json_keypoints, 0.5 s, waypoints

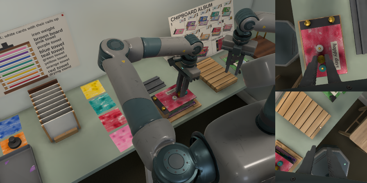R 492 -253 165, 0 1 -100, -74 -67 0, 32. L 527 -18 85, -3 15 -99, 98 20 0, 22. Camera -182 380 966, 66 -18 -73, -33 -94 -7
{"right": {"points": [492.3, -254.0, 285.5, 511.3, -236.1, 165.5, 472.9, -270.6, 165.4]}, "left": {"points": [530.6, -36.6, 203.4, 547.6, -14.2, 84.9, 506.8, -22.3, 84.8]}}

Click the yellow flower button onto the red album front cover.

{"right": {"points": [492.2, -252.9, 285.9, 511.2, -235.1, 165.9, 472.8, -269.6, 165.8]}, "left": {"points": [530.1, -35.3, 190.1, 544.3, -13.9, 71.5, 509.5, -20.8, 71.4]}}
